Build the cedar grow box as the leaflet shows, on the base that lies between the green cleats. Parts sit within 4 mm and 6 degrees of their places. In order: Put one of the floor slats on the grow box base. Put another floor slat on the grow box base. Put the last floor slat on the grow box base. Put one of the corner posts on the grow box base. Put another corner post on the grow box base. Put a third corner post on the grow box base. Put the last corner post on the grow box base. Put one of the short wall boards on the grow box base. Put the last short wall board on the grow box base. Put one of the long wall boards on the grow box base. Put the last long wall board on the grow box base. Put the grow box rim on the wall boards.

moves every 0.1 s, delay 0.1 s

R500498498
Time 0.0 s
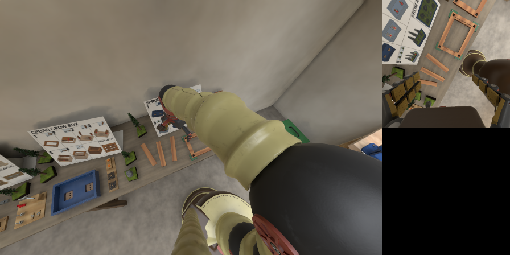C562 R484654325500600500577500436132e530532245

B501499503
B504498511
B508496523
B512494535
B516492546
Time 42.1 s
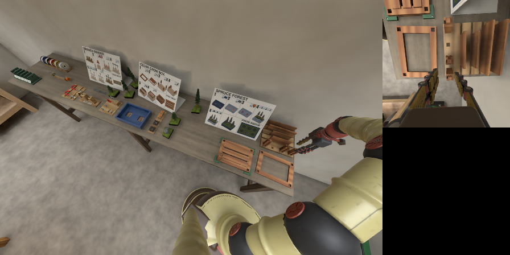C562 R677695318499600500540501592044e610565264

R510527500
R502528499
R499527499
R500521499
R500513499
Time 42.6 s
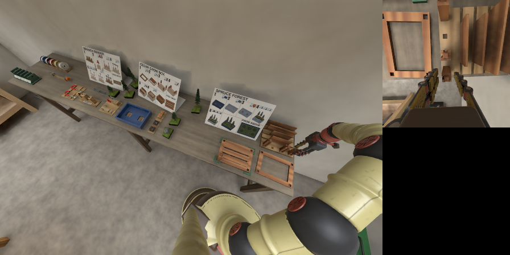C562 R680710317500600500540500592044e615573267

R500505500
R499500500
hold
hold
hold
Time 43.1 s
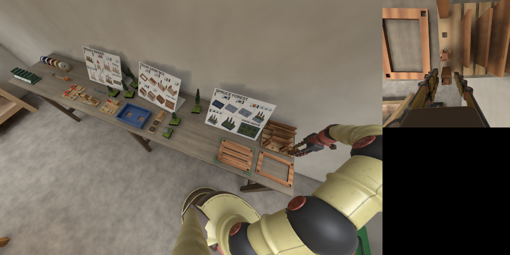C562 R680711318500600500540500592044e615574267

hold
hold
hold
R498498500
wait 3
R500499499500500500488
R501499499500499500460
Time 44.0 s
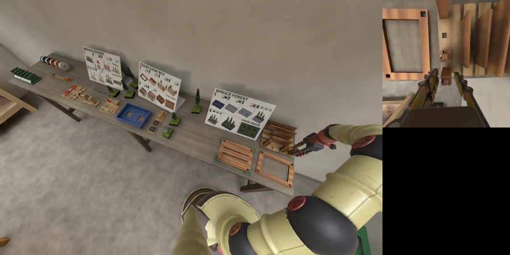C562 R680711318500600500540500592044e615574267

R501499499500499500460
R500498499500500500460
hold
R499498499500500500460
R499499499500500500465
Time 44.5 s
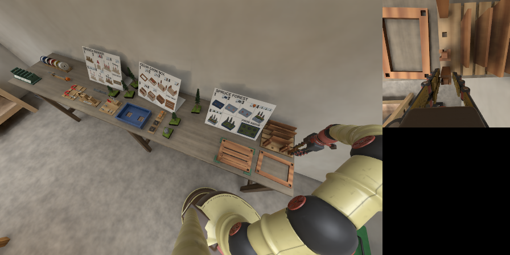C562 R680711318500600500539500592026e616575267

hold
hold
R499498499
R499492499
R499484499
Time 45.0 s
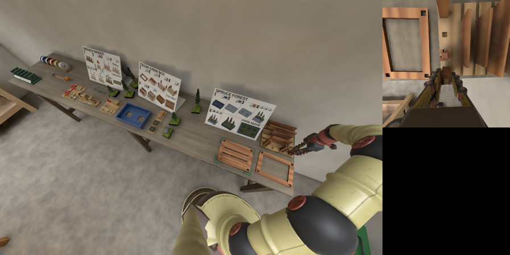C562 R680711317500600500539500592025e616574267

R499470499
R498459499
R493452500
R485451501
R473454504
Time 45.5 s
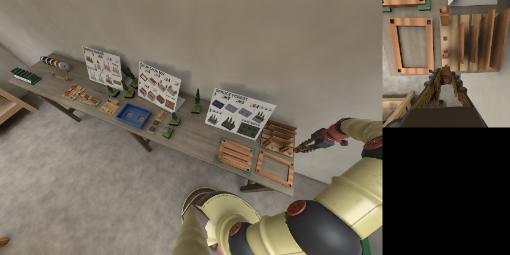C562 R678691318500600501539499592025e608563262

R462459506
R452471508
R445483510500500501500
R440497513
R438505516
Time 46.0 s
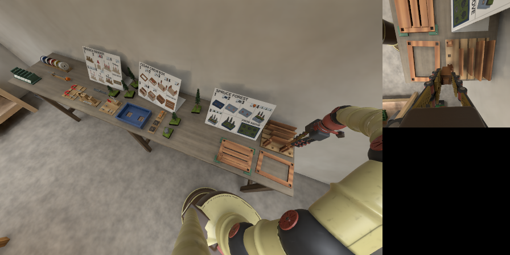C562 R654679323501600501539499592025e592550260

R435508516
R434507515
R435508513
R436510512
R438512512
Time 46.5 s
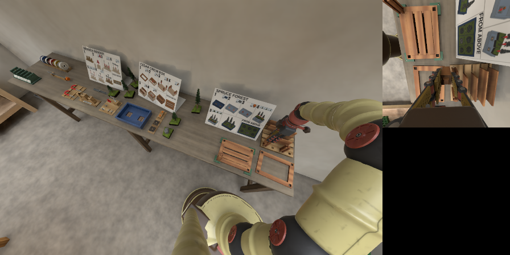C562 R621684331501600500539500592025e578547262

R440514512
R441517512
R441519513
R441522512
R441523511
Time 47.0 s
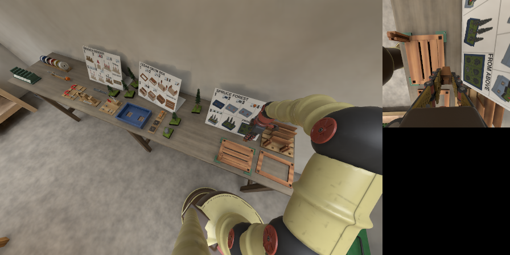C562 R590693338501600500539500592025e566549269

R441525511
R443525511
R458522508
R476517504
R491509500
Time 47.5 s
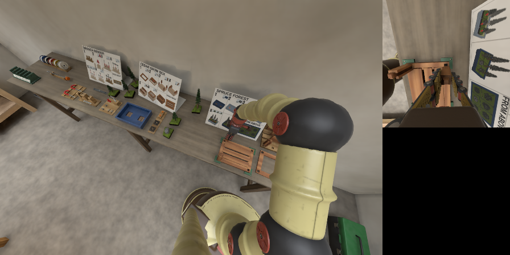C562 R567705343500600500539500592025e557554277

R498503499
hold
hold
hold
hold
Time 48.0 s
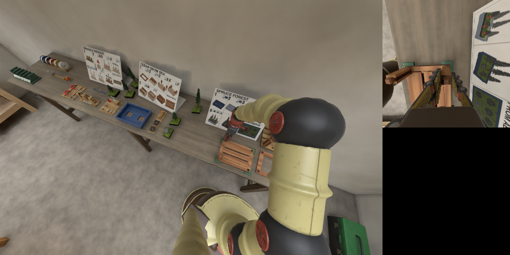C562 R566707343500600500539500592025e557555278

R501499500
R501500500
R501502499
R500503499
R500503498
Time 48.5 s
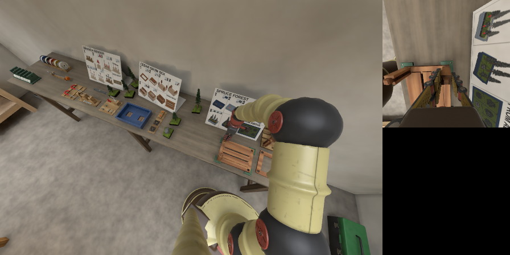C562 R566708344500600500539500592025e557556279

R500503498
R500504498
R500504499
R500503499
R500503498
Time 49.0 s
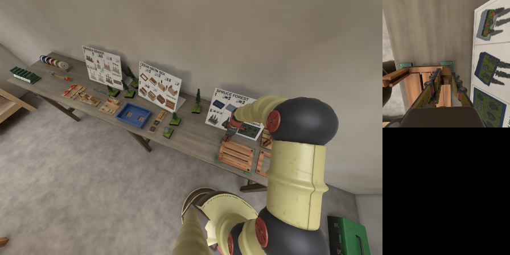C562 R566710343500600500539500592025e557557280

hold
hold
R500498499
hold
hold
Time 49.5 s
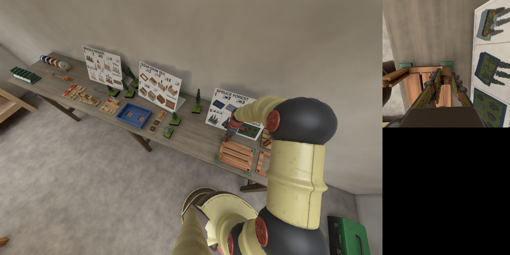C562 R566710344500600500539500592025e557557280

hold
R500498498
hold
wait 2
R500498499500500500517
hold
